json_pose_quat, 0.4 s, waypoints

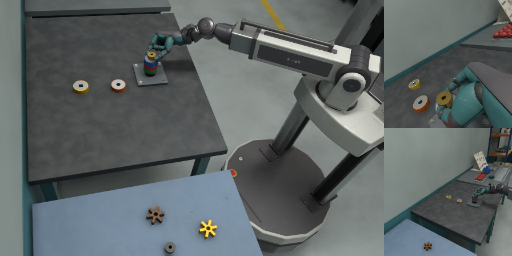R 559 -490 105, 79 26 -56, 31 -95 -1, 8, tips 15 26 121, 16 65 123, 7 32 70, -8 29 64, -17 31 56. Base. Camera 1112 387 1015, -43 -44 -78, -83 54 15
{"arm": {"position": [0.559, -0.490, 0.105], "rotation": [0.077, -0.873, -0.135, -0.462], "gripper": 0.008, "thumb": [0.015, 0.026, 0.121], "index": [0.016, 0.065, 0.123], "middle": [0.007, 0.032, 0.070], "ring": [-0.008, 0.029, 0.064], "little": [-0.017, 0.031, 0.056]}, "base": [0.000, 0.000, 0.000]}

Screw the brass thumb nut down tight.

{"arm": {"position": [0.559, -0.489, 0.104], "rotation": [0.019, -0.884, -0.031, -0.465], "gripper": 0.000, "thumb": [0.021, 0.062, 0.104], "index": [0.022, 0.028, 0.107], "middle": [0.007, 0.033, 0.070], "ring": [-0.008, 0.029, 0.063], "little": [-0.017, 0.031, 0.058]}}
